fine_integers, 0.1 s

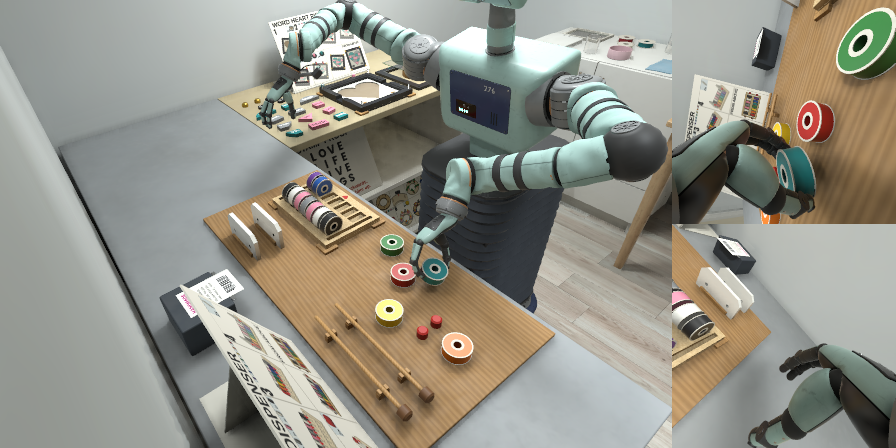R 492 -383 182, 0 0 -100, 100 0 0, 68, tips 13 -1 105, 20 80 105, 6 79 105. L 504 229 59, 15 41 -90, -97 22 -6, 50, tips 13 -8 105, 20 -71 106, 6 -71 105. Base. Camera 1026 654 704, -44 -65 -62, -80 59 -6
49160,-38281,18221,-22217,-22209,5,6776,1266,-84,10471,2047,7964,10547,559,7940,10545,50423,22925,5856,-17183,21245,3236,5042,1305,-761,10483,2010,-7066,10582,578,-7059,10524,0,0,0

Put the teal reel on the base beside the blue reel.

49179,-38281,18209,-22210,-22206,2,6751,1272,-79,10475,2043,7979,10545,561,7995,10544,50352,17852,6418,-18233,22047,1479,3548,1382,-2016,10379,1957,-6489,10567,553,-6220,10412,-2,1,-2
